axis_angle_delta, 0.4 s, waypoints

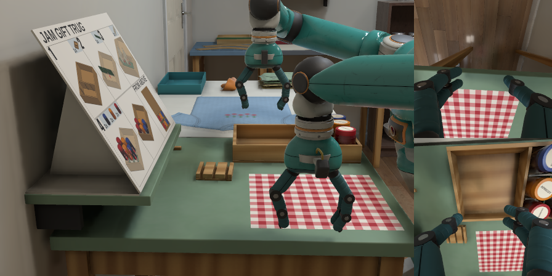R 452 -132 137, 0 0 -100, -100 -1 0, 69, tips 0 -43 146, 12 43 147, -12 42 147. L 390 327 45, -1 0 -100, 100 0 -1, 70, tips 0 44 146, 12 -43 146, -12 -43 147. Base. Camera 508 1115 427, 6 -95 -29, -100 -6 -1

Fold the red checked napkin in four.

right position: 0.0 0.0 0.0; gripper: 6.9; thumb: 0.0 0.0 0.0; index: 0.0 0.0 0.1; middle: 0.0 0.0 0.0
left position: 0.0 0.0 0.0; rotation: -0.01 0.34 -0.94 0.3; gripper: 7.0; thumb: 0.0 0.0 0.0; index: 0.0 0.0 0.0; middle: 0.0 0.0 0.0
base: -1.8 -2.9 0.0
